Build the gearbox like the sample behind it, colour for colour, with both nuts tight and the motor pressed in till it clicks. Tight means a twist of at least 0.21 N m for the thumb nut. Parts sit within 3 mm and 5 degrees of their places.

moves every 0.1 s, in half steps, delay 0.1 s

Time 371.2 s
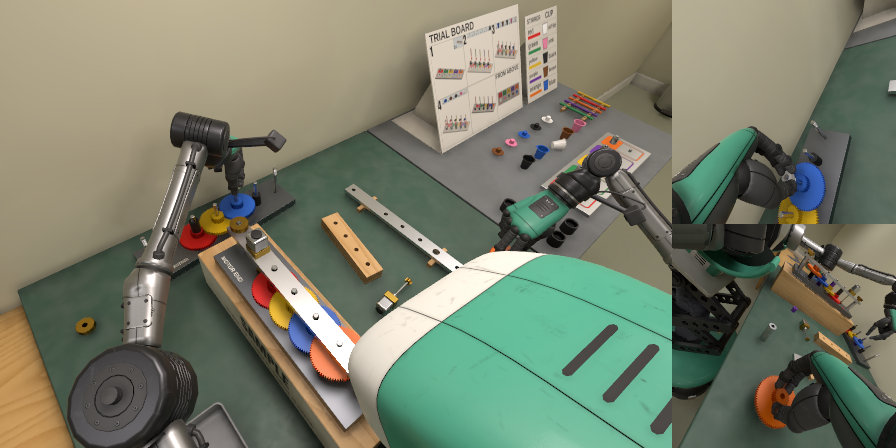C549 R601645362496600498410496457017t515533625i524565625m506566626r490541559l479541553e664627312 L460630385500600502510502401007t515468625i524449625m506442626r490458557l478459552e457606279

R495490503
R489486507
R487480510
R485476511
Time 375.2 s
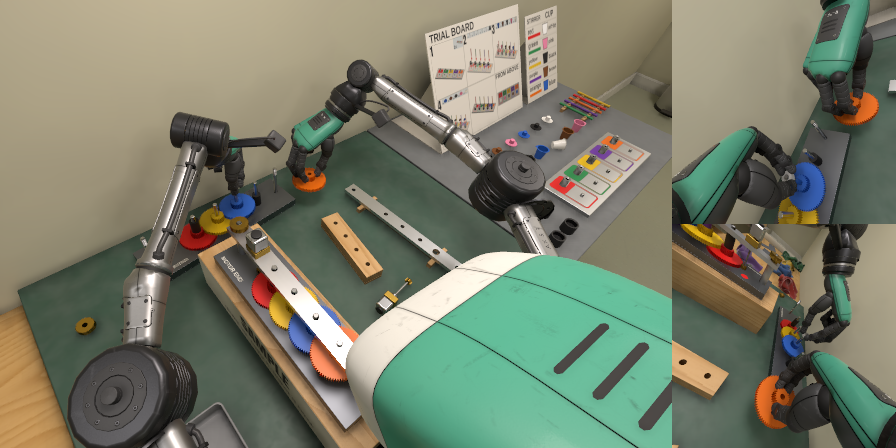C549 R497635403496600498412495452017t515533625i524564625m507566625r490542558l478541553e581605367 L460630385500600502510502401007t515468625i524449625m506442626r490458557l478459552e457606280

hold
hold
L500500500
L500502500
L501506498
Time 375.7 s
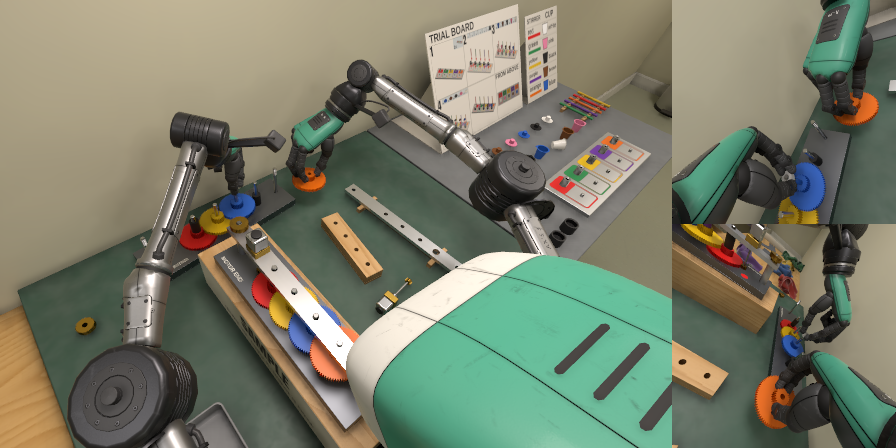C549 R497635403496600498412495452017t515533625i524564625m507566625r490542558l478541553e581605367 L460630385500600502510502401007t515468625i524449625m506442626r490458557l478459552e457606280

L501506498
L500506500
L500506500
L501504498
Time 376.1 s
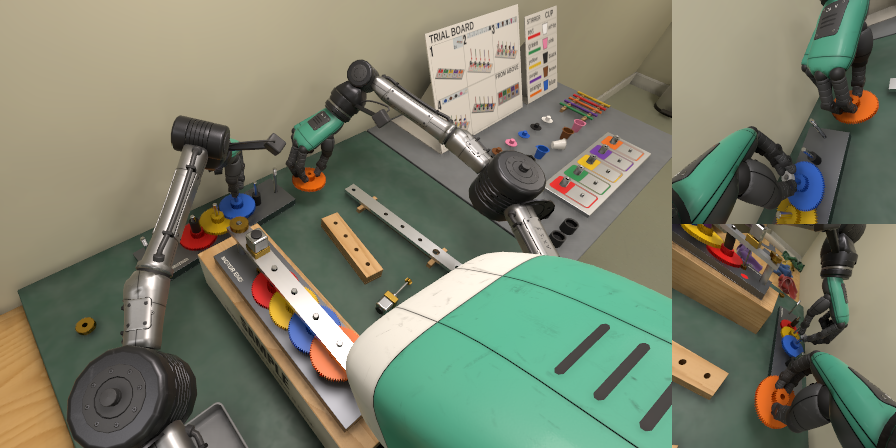C549 R497635403496600498412495452017t515533625i524564625m507566625r490542558l478541553e581605367 L460632386500600502510502401007t515468625i524449625m506442626r490458557l478459552e457607279

L501502498
hold
hold
hold
hold
